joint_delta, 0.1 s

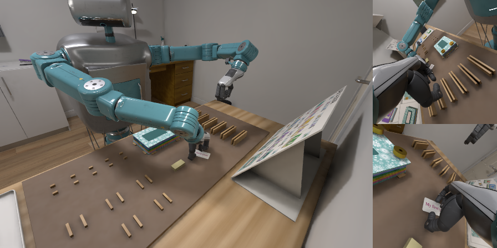R joints 95 -5 -81 27 112 -71 -70, 634 36 805, -1 0 -100, -7 100 0, 19, tips 16 23 106, 17 70 107, 6 43 69. L joints 111 50 -88 76 125 -81 -64, 572 257 942, 0 0 -100, -1 100 0, 2, tips 18 -35 106, 18 -59 108, 6 -44 74. Torso joints 174. Base. Camera 932 -350 1230, -59 62 -52, 71 70 4

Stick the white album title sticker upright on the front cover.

R501506499511498502508497t500500500i501495499m500500500 Lt500500500i500500500m499500500
